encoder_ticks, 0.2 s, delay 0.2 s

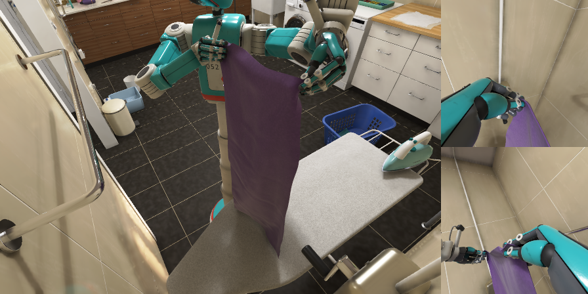R joints 76 10 -64 119 162 69 -41, 337 106 1558, 45 88 14, 75 -46 47, 0, tips 9 28 83, 17 34 83, 3 31 84, -8 28 81, -17 30 72. L joints 105 41 -49 50 65 -69 67, 492 265 1573, 59 -63 -51, -73 -69 0, 0, tips 10 -30 82, 14 -36 84, 2 -29 83, -8 -29 81, -18 -30 72. Torso joints 689. Camera 816 242 1771, -65 -24 -72, -25 96 -9
2909,2160,1322,3407,3887,2839,1585,0,9,28,83,17,34,83,3,31,84,-8,28,81,-17,30,72,3239,2519,1493,2622,2792,1267,2810,0,10,-30,82,14,-36,84,2,-29,83,-8,-29,81,-18,-30,72,689

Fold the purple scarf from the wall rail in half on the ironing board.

2920,2167,1344,3390,3898,2831,1588,0,11,42,78,13,24,79,3,26,81,-8,29,80,-18,30,73,3274,2465,1488,2541,2771,1286,2806,0,11,-43,78,13,-27,81,3,-26,82,-8,-30,81,-17,-30,72,689
